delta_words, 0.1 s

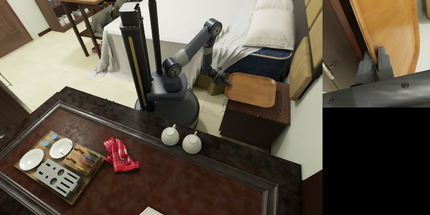R 481 952 1029, 81 43 -40, 38 -90 -19, 9. Base. Camera 996, -6 75 65, 100 8 0

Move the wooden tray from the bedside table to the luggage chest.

R up 10 near 1 tipnear 1 tipright 1 close 9 B500500500
